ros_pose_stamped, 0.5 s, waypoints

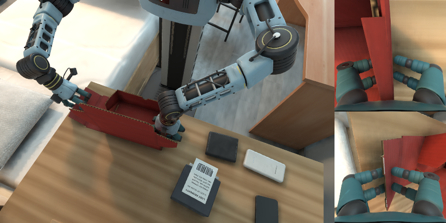R 522 -200 18, -3 47 -88, -6 88 47, 2, tips 19 -9 110, 19 9 109, -19 9 110, -19 -8 110. L 500 136 -5, 0 -2 -100, 0 100 -2, 11, tips 19 14 110, 19 -14 109, -19 -14 109, -19 14 109. Base. Camera 759 211 699, -44 -13 -89, -36 93 4
right_pose: {position: {x: 0.5221, y: -0.2003, z: 0.0177}, orientation: {x: 0.032, y: -0.969, z: -0.243, w: 0.007}}
right_gripper: {position: 0.0019}
right_thumb: {thumb_x: 0.0186, thumb_y: -0.0090, thumb_z: 0.1096}
right_index: {index_x: 0.0186, index_y: 0.0091, index_z: 0.1094}
right_middle: {middle_x: -0.0186, middle_y: 0.0093, middle_z: 0.1097}
right_ring: {ring_x: -0.0186, ring_y: -0.0080, ring_z: 0.1101}
left_pose: {position: {x: 0.4998, y: 0.1363, z: -0.0046}, orientation: {x: -0.002, y: 1.000, z: -0.008, w: 0.002}}
left_gripper: {position: 0.0111}
left_thumb: {thumb_x: 0.0186, thumb_y: 0.0138, thumb_z: 0.1095}
left_index: {index_x: 0.0186, index_y: -0.0135, index_z: 0.1092}
left_middle: {middle_x: -0.0186, middle_y: -0.0135, middle_z: 0.1093}
left_ring: {ring_x: -0.0186, ring_y: 0.0136, ring_z: 0.1093}
base: {forward: 0.0000, left: 0.0000, turn_left: 0.000}

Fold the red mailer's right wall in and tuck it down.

right_pose: {position: {x: 0.5232, y: -0.1998, z: 0.0167}, orientation: {x: 0.031, y: -0.969, z: -0.243, w: 0.008}}
right_gripper: {position: 0.0000}
right_thumb: {thumb_x: 0.0186, thumb_y: 0.0020, thumb_z: 0.1003}
right_index: {index_x: 0.0186, index_y: -0.0066, index_z: 0.0950}
right_middle: {middle_x: -0.0186, middle_y: -0.0065, middle_z: 0.0951}
right_ring: {ring_x: -0.0186, ring_y: 0.0067, ring_z: 0.0955}
left_pose: {position: {x: 0.4985, y: 0.1363, z: -0.0165}, orientation: {x: -0.002, y: 1.000, z: -0.002, w: 0.001}}
left_gripper: {position: 0.0239}
left_thumb: {thumb_x: 0.0186, thumb_y: 0.0133, thumb_z: 0.1091}
left_index: {index_x: 0.0186, index_y: -0.0259, index_z: 0.1182}
left_middle: {middle_x: -0.0186, middle_y: -0.0225, middle_z: 0.1153}
left_ring: {ring_x: -0.0186, ring_y: 0.0131, ring_z: 0.1093}
